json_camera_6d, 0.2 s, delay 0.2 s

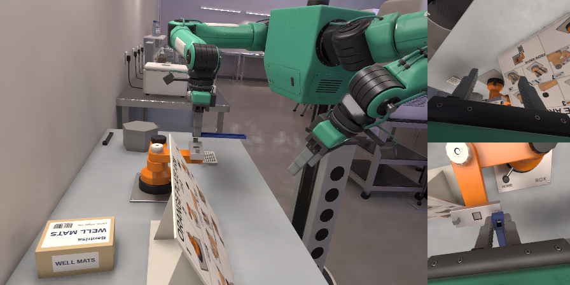R -49 -35 890, -10 94 34, -13 -35 93, 19. L 197 48 664, -43 66 61, -70 19 -69, 70. Base. Camera 515, 9 -94 -34
{"right": {"position": [-0.049, -0.035, 0.890], "rotation": [-0.987, -0.047, -0.152, -0.127, -0.349, 0.929], "gripper": 0.019}, "left": {"position": [0.197, 0.048, 0.664], "rotation": [0.572, 0.725, -0.384, -0.699, 0.186, -0.690], "gripper": 0.070}, "base": [0.000, 0.000, 0.000]}

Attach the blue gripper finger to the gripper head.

{"right": {"position": [-0.050, -0.030, 0.888], "rotation": [-0.987, -0.047, -0.153, -0.127, -0.347, 0.929], "gripper": 0.000}, "left": {"position": [0.197, 0.048, 0.664], "rotation": [0.572, 0.724, -0.385, -0.699, 0.186, -0.690], "gripper": 0.070}, "base": [0.000, 0.000, 0.000]}
